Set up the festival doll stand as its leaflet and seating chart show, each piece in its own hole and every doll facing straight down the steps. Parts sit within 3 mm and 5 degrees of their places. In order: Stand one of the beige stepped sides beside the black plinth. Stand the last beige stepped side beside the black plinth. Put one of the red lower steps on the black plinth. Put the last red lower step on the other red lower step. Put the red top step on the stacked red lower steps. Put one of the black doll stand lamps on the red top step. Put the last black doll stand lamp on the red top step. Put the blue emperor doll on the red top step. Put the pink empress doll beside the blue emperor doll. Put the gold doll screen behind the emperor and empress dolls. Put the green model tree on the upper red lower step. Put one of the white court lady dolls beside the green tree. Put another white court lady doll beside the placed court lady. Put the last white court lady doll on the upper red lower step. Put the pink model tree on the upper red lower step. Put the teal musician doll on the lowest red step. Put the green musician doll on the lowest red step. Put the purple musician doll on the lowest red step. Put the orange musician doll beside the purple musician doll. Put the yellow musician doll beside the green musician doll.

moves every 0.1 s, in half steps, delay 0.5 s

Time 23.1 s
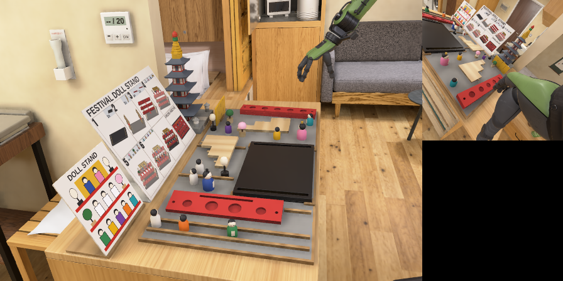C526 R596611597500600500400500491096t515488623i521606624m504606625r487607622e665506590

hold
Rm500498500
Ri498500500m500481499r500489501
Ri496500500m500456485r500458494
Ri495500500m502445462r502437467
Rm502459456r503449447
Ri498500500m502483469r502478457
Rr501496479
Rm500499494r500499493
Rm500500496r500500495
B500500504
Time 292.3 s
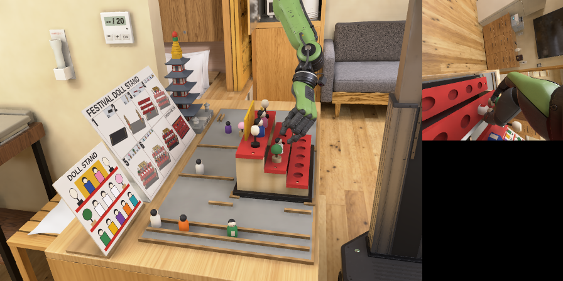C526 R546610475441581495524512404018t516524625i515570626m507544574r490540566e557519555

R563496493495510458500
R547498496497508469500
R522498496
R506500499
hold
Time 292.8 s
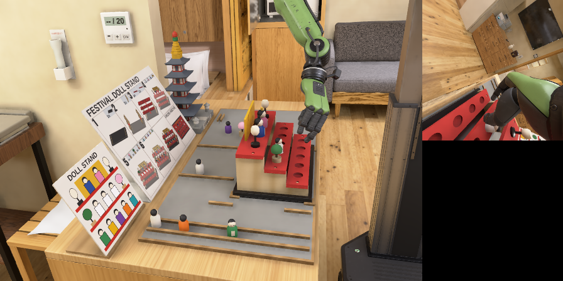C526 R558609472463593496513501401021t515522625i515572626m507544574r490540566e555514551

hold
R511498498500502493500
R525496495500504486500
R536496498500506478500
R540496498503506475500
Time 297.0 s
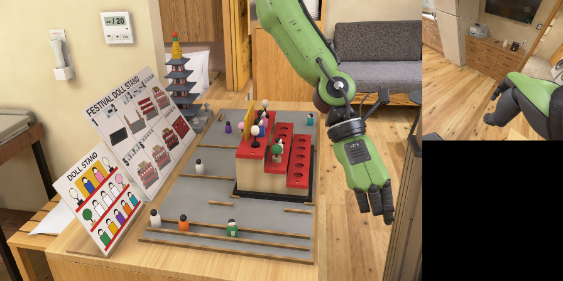C526 R570604383533594501491504401021t515522625i515572626m507544574r490540566e529506451

hold
hold
hold
hold
hold
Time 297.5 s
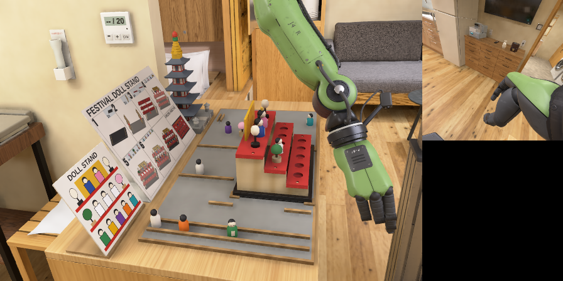C526 R569604379533594500491504400021t515522625i515572626m507544574r490540566e528506447

R476510500503510499500
R450522499504520498500
R432526497504524498500
R426522498504526498500
R424520501504528498500
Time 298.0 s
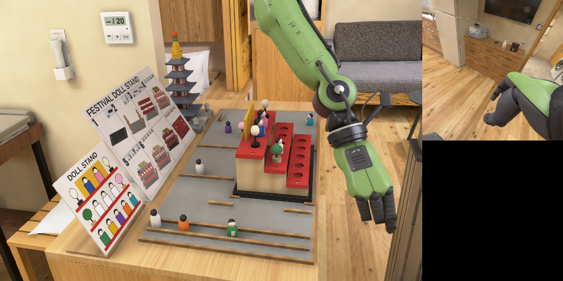C526 R569604379533594500491504400021t515522625i515572626m507544574r490540566e528506447

R426520505503528499500
R425518507502526501500
R425516507502526501500
R424514508502526501500
R424512508500528500500
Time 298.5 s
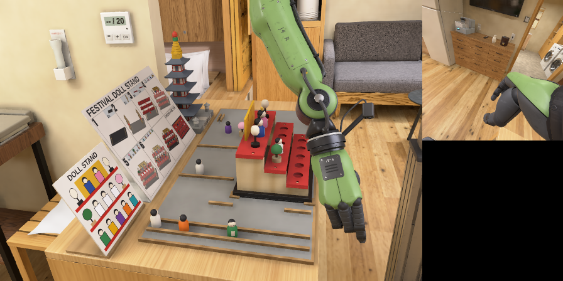C526 R556609378534594498475507403021t515522625i515572626m507544574r490540566e528507449

R426510512499528502500
R428508513499528502500
R428506516499526502500
R427506518500526500500
R428506523498528499500
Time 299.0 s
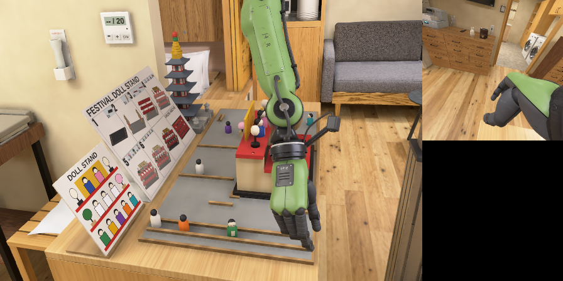C526 R537613380534594491453509412021t515522625i515572626m507544574r490540566e529510452

R430508527497528501500
R431506533497526501500
R450504526500518500500
R477500513
hold
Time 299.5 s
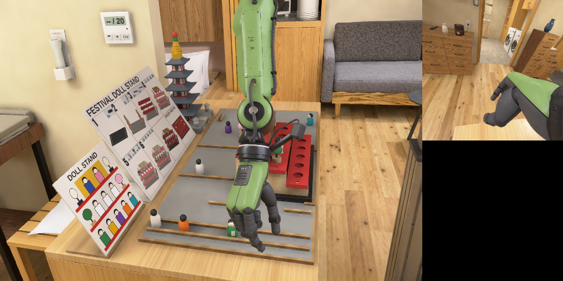C526 R515615384530594482431508428021t515522625i515572626m507544574r490540566e530513456

hold
R501500498
R499500502499502502500
R487502508499506502500
R474504516500510500500
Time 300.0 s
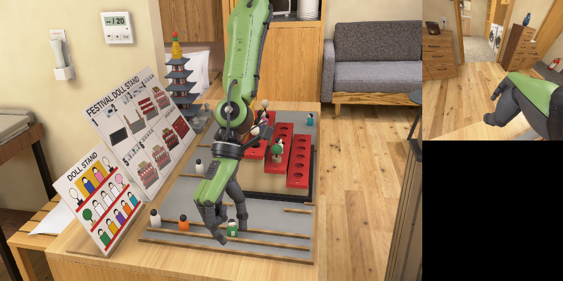C526 R503616390527593476421508439021t515522625i515572626m507544574r490540566e530514458

R461502524498516499500
R455502527498520499500
R451500529498520499500
R450500534500520500500
R451500536500520500500
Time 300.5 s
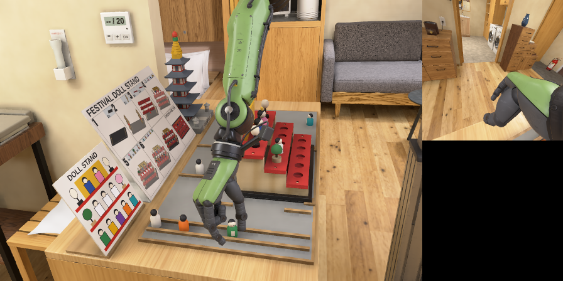C526 R501617391526593475419507441021t515522625i515572626m507544574r490540566e531515459

R452498538498520499500
R453498540498520499500
R452498545500520500500
R453500548500522500500
R454498549497522501500
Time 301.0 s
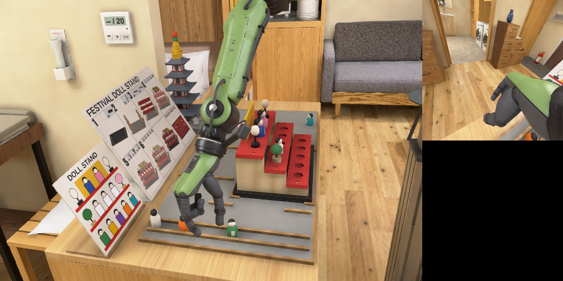C526 R490617397523593471412507454021t515522625i515572626m507544574r490540566e531516460

R456496550497522501500
R457494553499522502500
R455492554500522500500
R454490556498522499500
R456488557497522501500
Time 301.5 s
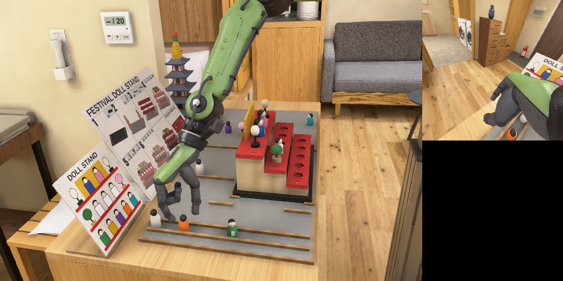C526 R476617409517592466404508473021t515522625i515572626m507544574r490540566e532518463

R460490558499522502500
R467490555498520503500
R474494545499516502500
R486496527499510502500
hold
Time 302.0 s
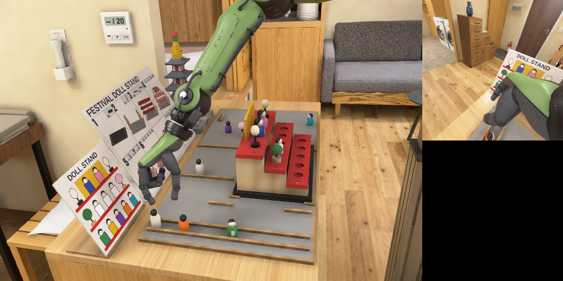C526 R466615422511592462401508490021t515522625i515572626m507544574r490540566e533519464

hold
hold
hold
R500508500e498510499
R500526500e498526499
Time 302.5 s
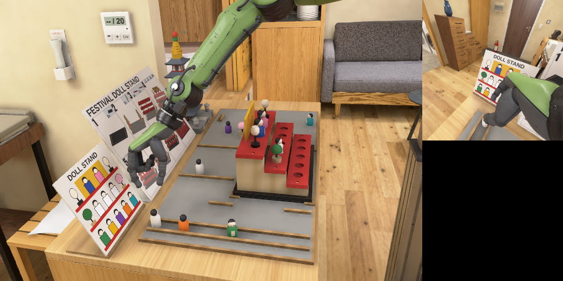C526 R458613434503591459400506505021t515522625i515572626m507544574r490540566e534520467

R500544500e502544501
R498554499e502552504
R498556499e504554505
R498552499e502552504
R498542499e498542496
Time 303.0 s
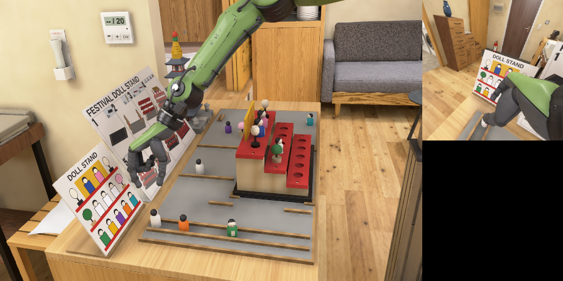C526 R458615434503591459400506505021t515522625i515572626m507544574r490540566e534523467

R498526499e497526493
R498510499
hold
hold
hold
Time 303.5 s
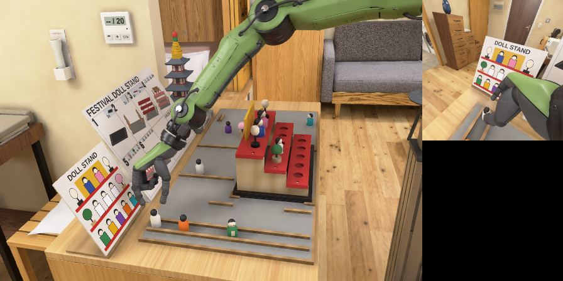C526 R458628434503591459400505506021t515522625i515572626m507544574r490540566e534534467

hold
R505504503510504500500
R510510507520506502500
R511514502516506509500
R505516496504506515500
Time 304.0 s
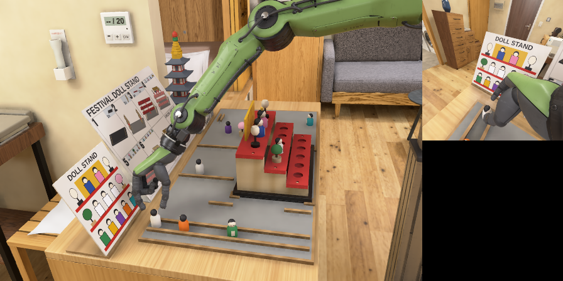C526 R458630434503591459400506506021t515522625i515572626m507544574r490540566e534537467

R502522494491504516500
R500530493484500513500
R498530492484498509500
R500522490489498505500
R500510493
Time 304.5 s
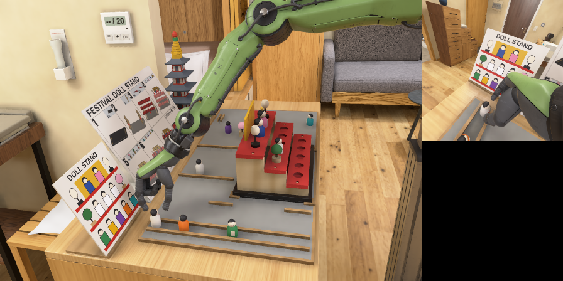C526 R459632435496594467401500510021t515522625i515572626m507544574r490540566e533535465

R499504497497500501500
R500500500
hold
Rt500506500i500494500
Ri500493500
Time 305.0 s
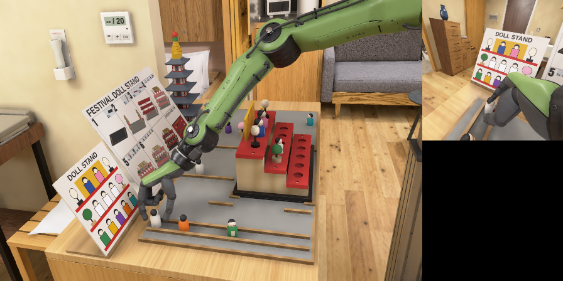C526 R458638433490590458401494510021t515522625i515572626m507544574r490540566e539548471

Rt500506500i500493500
Rt499505500i500493500
Rt499505500i500493500
Rt500503499i500495499
Rt501504498i501494497m500500498r500500498
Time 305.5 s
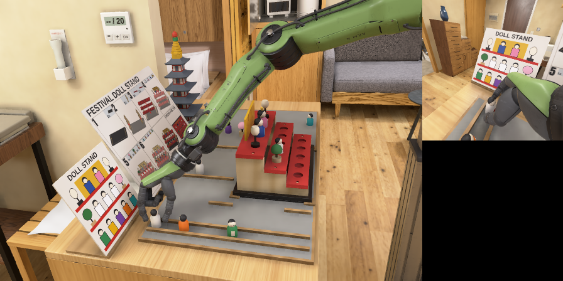C526 R458638433490590457401494510017t516525625i515569626m507544574r490540566e539549471

Rm500500497r500500497
Ri501496499m500500497
Rt500505499m500500497r500500497
hold
hold
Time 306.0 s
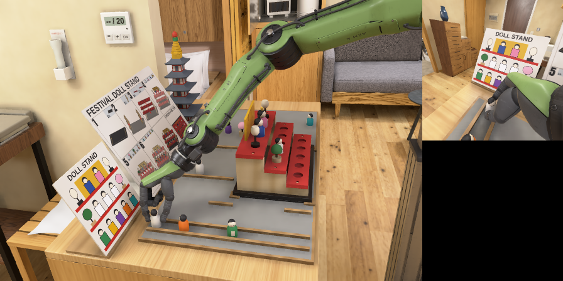C526 R458638433490590457401494510011t515528625i515563626m507544574r490540566e539549471

R501492498e500492500
R501476498m500500499r500501499e500478500
R500460500e500460500
R502448501e496446499
R502442501e492438497
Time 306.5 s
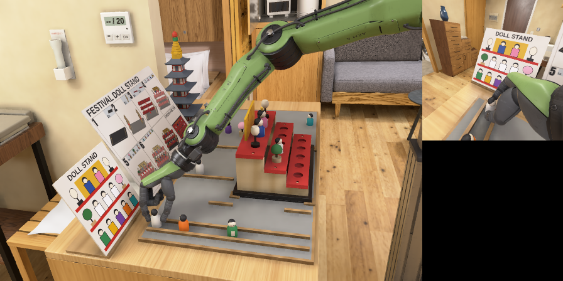C526 R458638433490590457401494510011t515528624i516563626m507544570r490540561e539549471

R503446499e497442498
R503452499e498450499
R503452499e500454500
R502450501e498452499
R502452501e500454500
